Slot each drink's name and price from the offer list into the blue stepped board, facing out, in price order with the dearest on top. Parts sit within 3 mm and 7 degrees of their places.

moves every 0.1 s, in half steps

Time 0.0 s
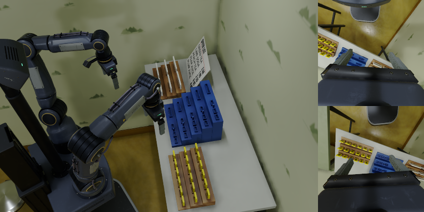C549 R479761450500600500447500585110e432703388 L428757514500600500446500584110e350701516

R498498498 L498498498
B503502497
B510508489
R500500502 B520515478
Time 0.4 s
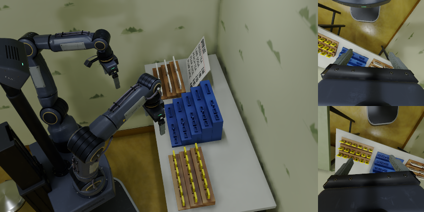C549 R481761450500600500449500586110e432703389 L431756515500600500448500586110e352701519

L501502506 B529523467
B538529458
B544533452
B550536446
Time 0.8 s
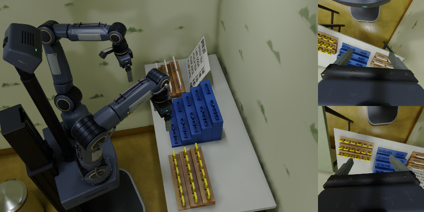C549 R489761456500600500460500592110e433703400 L448757527500600500460500592110e368701538

B552538443
B553538443
B551537444
B547535448
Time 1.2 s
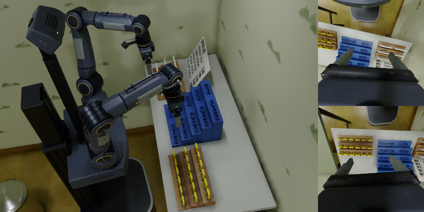C549 R501761461500600500476500597110e436703415 L473757538500600500476500597110e396701562

B541531455
B534525463
B524518473
B514511484
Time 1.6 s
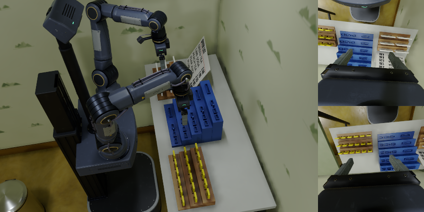C549 R509761463500600500486500599110e439703425 L488757542500600500486500599110e416701575

hold
L496498498
hold
hold
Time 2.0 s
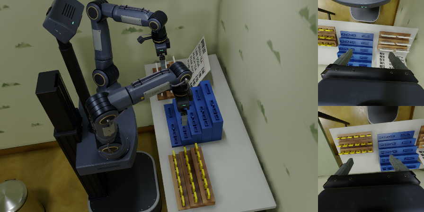C549 R508761462500600500486500599110e440703426 L488757542500600500486500599110e418701576

hold
hold
hold
L494518517497504494460
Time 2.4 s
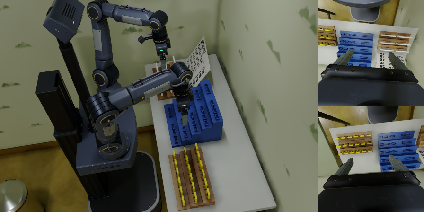C549 R509761462500600500486500599110e440703426 L489757542500600500486500599110e418701576

L490538537495508489460
L486554556494510483460
L484564566494512481500
L482570571491514479500
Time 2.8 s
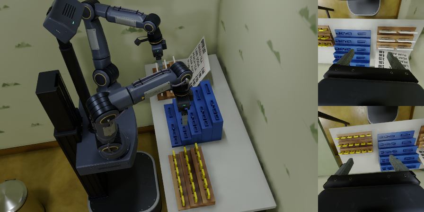C549 R509761462500600500486500599110e440703426 L486770555513599494495507600093e406703581

L482572571491514479460
L484570568493514479460
L484568568493514477460
L482568567491514479471
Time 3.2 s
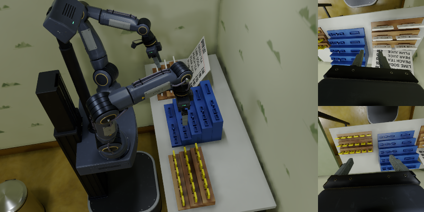C549 R509761462500600500486500599110e440703426 L483785570528595485508513599036e393706583

L481564565494514481500
L486554554496510482500
L489538542496508486500
L493520523
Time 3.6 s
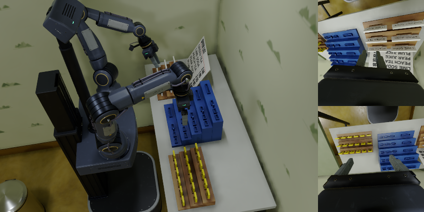C549 R509761463500600500486500599110e440703426 L480796580537591479516516597028e390706583

hold
hold
L498498500
R498502500500498500460 L500500498502502498500
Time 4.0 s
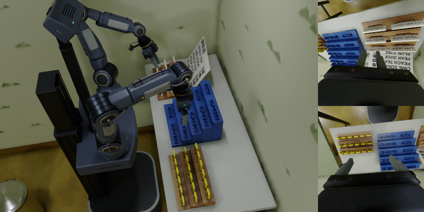C549 R509761463500600500486500599110e440703426 L480796581537591479516516597028e390706583

R498510498500490500460 L511504491504510500500
R500522498500480500460 L524506481506520503500
R502534496500470500500 L537510472509528505500
R502540498500464500460 L542514465511534505500
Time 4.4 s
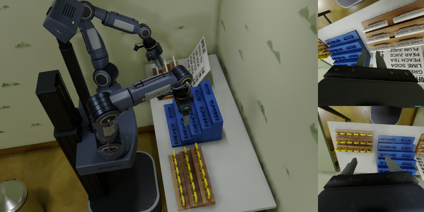C549 R509767462500600500469500595079e440703426 L487798576532592479532511594028e399704582

R500542496500464500460 L542514465513536505500
R500542496500464500460 L541512469513536505500
R498542496500462500460 L538512477513536505500
R498542496500462500474 L533514488511536505500
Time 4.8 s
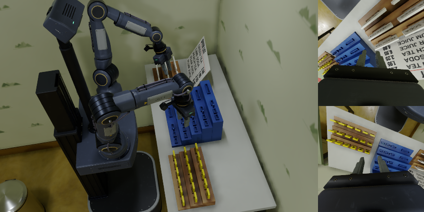C549 R510776462500600500444500583033e442703425 L496802570522596480556504583028e416702579

R498542496500462500500 L524514501511536505500
R500540498500464498500 L514514518513534505500
R500542498500462498500 L504514538513536505500
R500540498500462500500 L496514553513536505500
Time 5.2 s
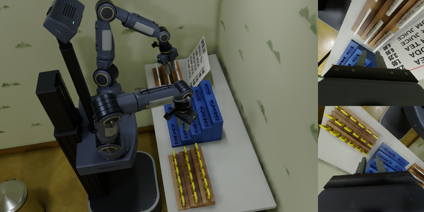C549 R510786461500600500423500564029e444704425 L498805576513598484576500565028e426702577

R500542498500462500500 L488516570513536505500
R500540496502464500500 L481518581513536505500
R498542496500464500500 L478518587513536507500
R500544498500462500500 L478518591513536507500
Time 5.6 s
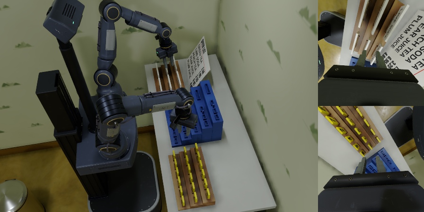C549 R510794460500600500410500543029e447705425 L495808591506599489589499545028e431704579

R500542498500462500500 L478518587513536505500e525510507
R500540496500464498500 L479520581513534505500
R498540496500464498500 L484522568513530505500
R498538498500462500500 L488528554510526503500
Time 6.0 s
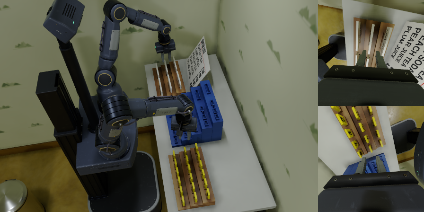C549 R511804460500600500401500513029e452706425 L491814610500600498598500519028e436706581

R500534498500462500500 L492538533
R500530498502464500500 L492548521502504500500
R500536498500472500500 L495538511
R500548498500480500500 L498522502
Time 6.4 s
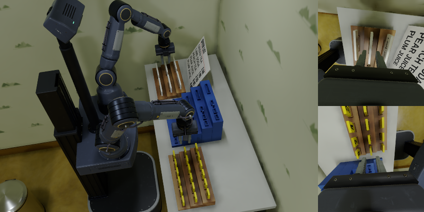C549 R511812460500600500401500489029e457708424 L490822614500600499599500514028e442710584

R500554498 L500508498
R498556496
R498540498500500498500
R498522500
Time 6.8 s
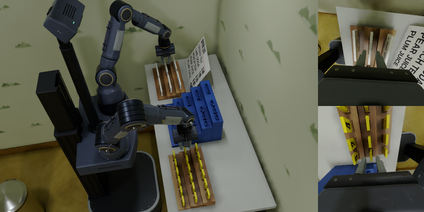C549 R511823460500600500401500486029e464712425 L490823614500600499599500515028e442710584

R498506500
hold
R498500498
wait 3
L498498498
L496498498
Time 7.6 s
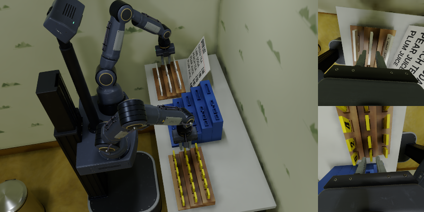C549 R511823460500600500401500487029e464712425 L490823614500600499599500515028e442710584

R498498498
L498498500
hold
R498498500
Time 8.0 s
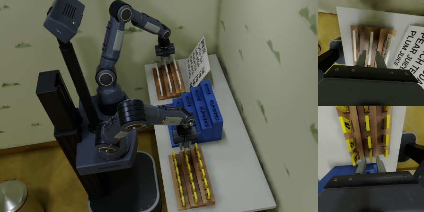C549 R511823459500600500401500487029e464712425 L490823614500600499599500515028e442710584

L498508498
L496524496500502500500
L496534496
L496532498
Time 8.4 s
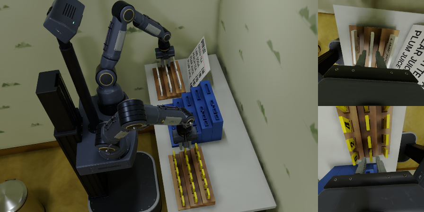C549 R511823460500600500401500487029e464712425 L490828613500600499599500514028e445711585

L496524498
L498518498
L498512500
L498504500
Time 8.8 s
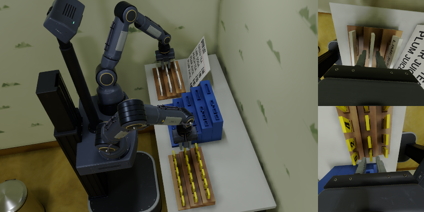C549 R511823460500600500401500487029e464712425 L490832613500600499599500514028e447713586

L498502498
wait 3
L498498500500500500472
hold
hold
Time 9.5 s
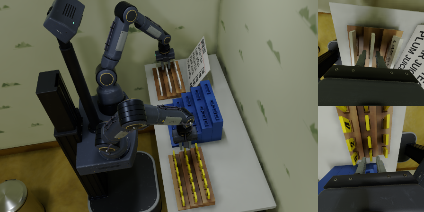C549 R511823460500600500401500487029e464712425 L490833613500600499599500514028e447713586

hold
hold
hold
hold
hold
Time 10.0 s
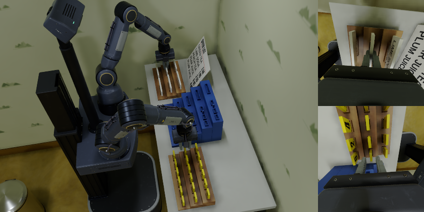C549 R511823460500600500401500487029e464712425 L490833613500600499599500514007e447713586

L498488498
L498470498
L503448494
L512430482
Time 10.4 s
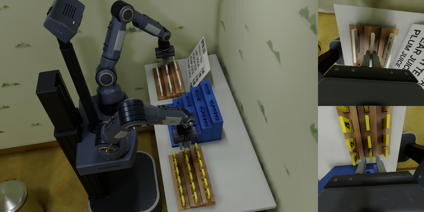C549 R511823460500600500401500487029e464712425 L490827613500600499599500514007e444711585

L526428463
L541438441
L552452427
L557458421
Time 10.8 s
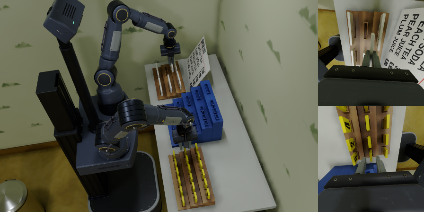C549 R511823460500600500401500487029e464712425 L500812599500600500599500514007e440707579

L557460421e522496465
L555462421
L555462419
L555462421
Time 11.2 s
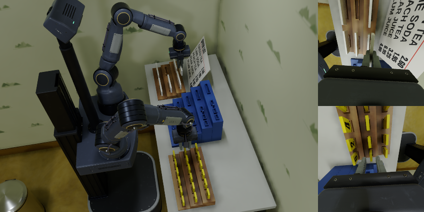C549 R511823460500600500401500487029e464712425 L512804582500600500599500514007e444706572

L557462419
L555464419
L555464419
L557462419
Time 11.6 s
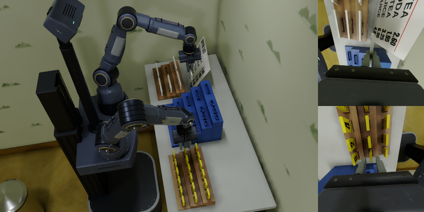C549 R511823459500600500401500487029e464712425 L525796565500600500599500514007e451708565

L555464421
L557464421
L557464421
L559464419
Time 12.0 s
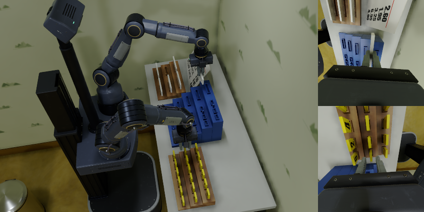C549 R511823459500600500401500487029e464712425 L537789549500600500599500514007e460713556

L548482432e547534452
L536506449
L521520471
L507520489
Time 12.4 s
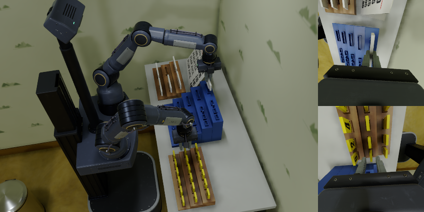C549 R511823459500600500401500487029e464712425 L545790538500600500599500514007e468719549

L500514500
L496510502
hold
L498502500
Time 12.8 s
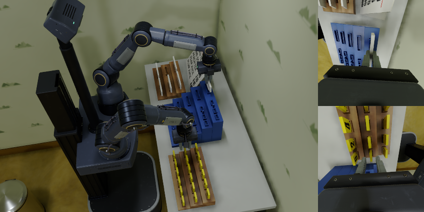C549 R511823459500600500401500487029e464712425 L545792538500600499599500514007e468719549

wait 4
L496498502
hold
L496498502
hold
hold
L498500500
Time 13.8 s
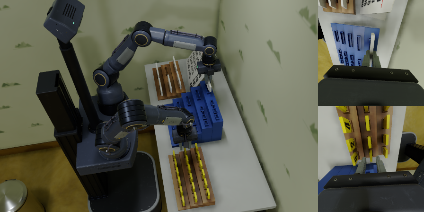C549 R511823459500600500401500487029e464712425 L545792538500600499599500514007e468719549

L496504500
L496508500
L496510502
L498516500
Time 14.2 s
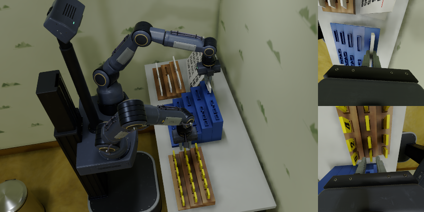C549 R511823459500600500401500487029e464712425 L545794538500600499599500514007e468719549

L498518500
L498518500
L498516502
L498512502
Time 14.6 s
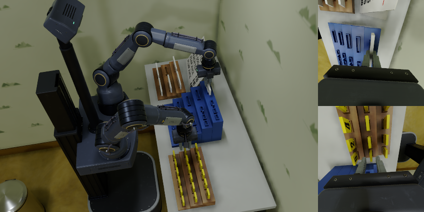C549 R511823459500600500401500487029e464712425 L545798538500600499599500514007e469720549

hold
hold
L498504502500500500521
hold
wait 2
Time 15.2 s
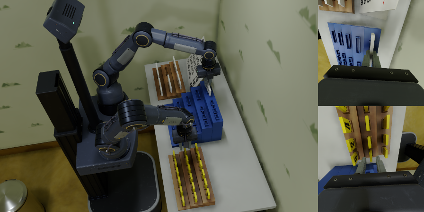C549 R511823459500600500401500487029e464712425 L545799538500600499599500514012e470720549

hold
hold
L496482500
L496458498
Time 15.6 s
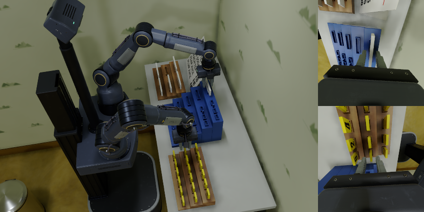C549 R511823459500600500401500487029e464712425 L545798538500600499599500514028e469720549

L488436503
L475426513
L455448527
L434496540
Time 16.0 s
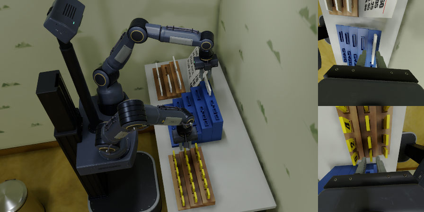C549 R511823459500600500401500487029e464712425 L542786540500600499599500514028e463714552

L421532548
L417546550
L419546548
L421544548e451478526
